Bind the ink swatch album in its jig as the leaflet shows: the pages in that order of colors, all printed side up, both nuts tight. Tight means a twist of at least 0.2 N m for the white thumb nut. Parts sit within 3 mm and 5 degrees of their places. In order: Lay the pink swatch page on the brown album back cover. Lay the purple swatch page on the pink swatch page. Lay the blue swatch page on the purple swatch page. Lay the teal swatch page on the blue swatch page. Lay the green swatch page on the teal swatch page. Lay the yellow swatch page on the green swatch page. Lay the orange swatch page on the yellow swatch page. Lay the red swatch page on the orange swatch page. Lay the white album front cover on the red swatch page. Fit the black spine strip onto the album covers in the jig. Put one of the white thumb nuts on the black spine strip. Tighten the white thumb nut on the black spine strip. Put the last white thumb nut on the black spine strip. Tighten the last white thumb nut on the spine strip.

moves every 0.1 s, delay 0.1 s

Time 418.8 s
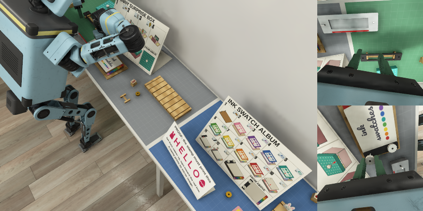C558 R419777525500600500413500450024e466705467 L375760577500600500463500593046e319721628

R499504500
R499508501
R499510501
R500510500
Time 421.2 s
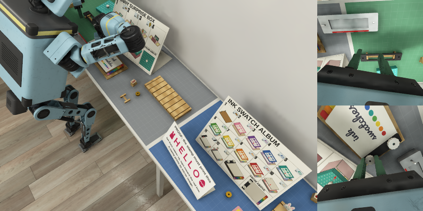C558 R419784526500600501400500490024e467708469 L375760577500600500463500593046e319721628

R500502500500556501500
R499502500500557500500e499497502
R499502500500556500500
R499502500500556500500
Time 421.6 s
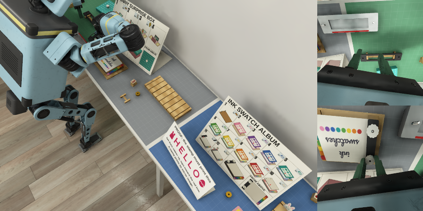C558 R419784526501600501425500566024e466706469 L375760577500600500463500593046e319721628

R499502500500556500500e499497502
R499502501500557501500
R499502501500557501500e499498501
R499502501500557500500
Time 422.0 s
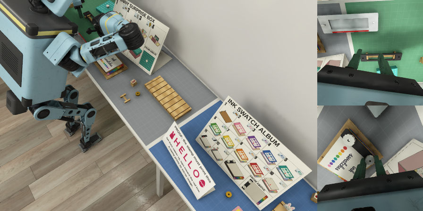C558 R419784525501600500497500600024e466704470 L375760577500600500463500593046e319721628

R499502501500556500500e499496502
R499502501501556500500
R499502502501556500500e498496502
R499502502500556500500e500500501
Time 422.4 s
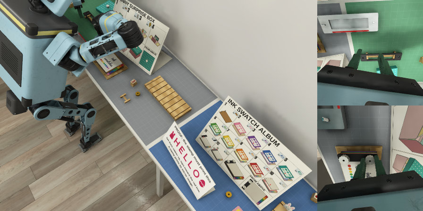C558 R419784525501600499572500570024e465702470 L375760577500600500463500593046e319721628

R499502502500557500500e503509500
R500502502501556500500e503508499
R500501502501556500500
R500501502501556500500e498496502
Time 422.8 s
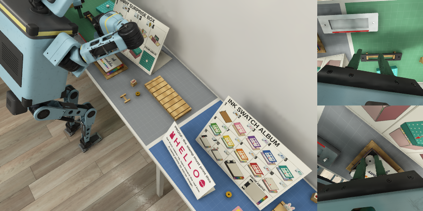C558 R419784525500600499600500495024e465704470 L375760577500600500463500593046e319721628

R500501502500556500500
R500501502500556500500e498496502
R500501502500556500500e501504500
R501501502500556500500e503509499
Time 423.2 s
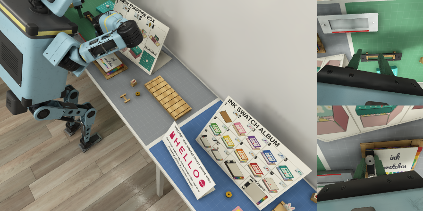C558 R418784525499600499565500424024e464701470 L375760577500600500463500593046e319721628

R501501502500557500500e502504500
R501501501500557500500
R500501501500556499500e498495502
R500501501500552499500
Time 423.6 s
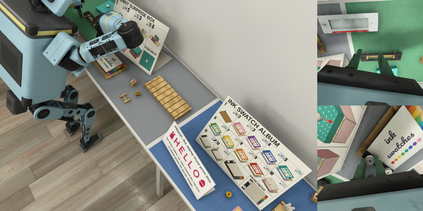C558 R419784525499600500487500401024e465702470 L375760577500600500463500593046e319721628

R500501501500533500500
hold
R500501500500502500500
hold
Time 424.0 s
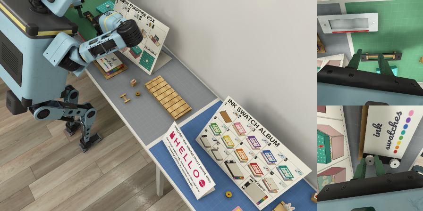C558 R419784526500600500450500414024e464701470 L375760577500600500463500593046e319721628

hold
R500501500500500500515
R500501500500500500513
hold
hold
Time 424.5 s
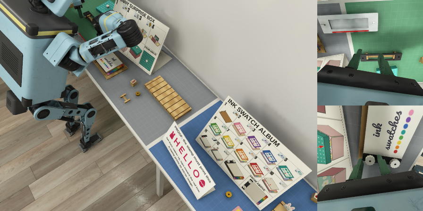C558 R419784526500600500449500414038e464701470 L375760577500600500463500593046e319721628

R500500500500496500500
R500500500500477500500e502505499
R500500500500456500500
R500500500500447500500
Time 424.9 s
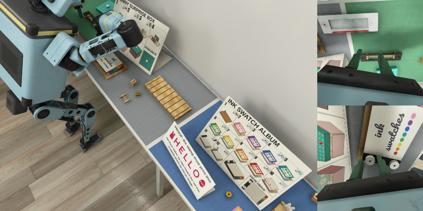C558 R419784526500600500462500407037e464701470 L375760577500600500463500593046e319721628

R500500500500444500500e503506499
R500500500500444500500
R501500500500445500500e503506499
R501500500500444500500
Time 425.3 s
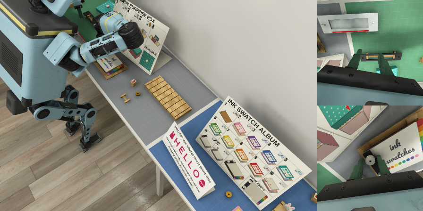C558 R419784526500600500540500409037e465704470 L375760577500600500463500593046e319721628

R500500500500444500500e502506499
R500500500500444500500
R500499500500445500500e502505499
R500499500500445500500
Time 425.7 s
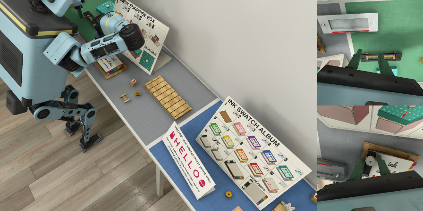C558 R419784526500600499595500468037e466706470 L375760577500600500463500593046e319721628

R500501500500445500500e502505499
R500501500500445500500
R500500500500445500500e502505498
R500499500500445500500
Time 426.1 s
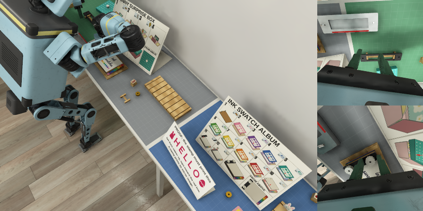C558 R419784526501600500588500547037e467708470 L375760577500600500463500593046e319721628

R500500500500444500500e502505499
R500500500500444500500
R500500500500444500500e501505499
R500500500500445500500
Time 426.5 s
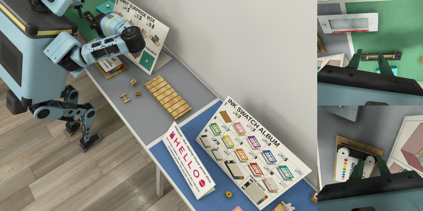C558 R419784526501600500525499597037e467709469 L375760577500600500463500593046e319721628

R500500500500445500500e501505499
R500499500500445500500
R500500500499444500500e501505501
R500500500499444500500
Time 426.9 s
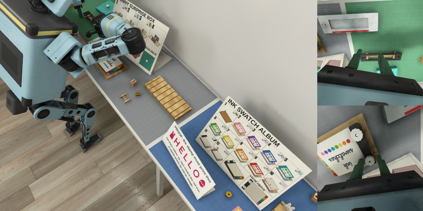C558 R419784526500600501446500584037e468711469 L375760577500600500463500593046e319721628

R500500500500445500500e501505499
R500500500500445500500
R500500500500444500500
R500500500500444500500e501504500
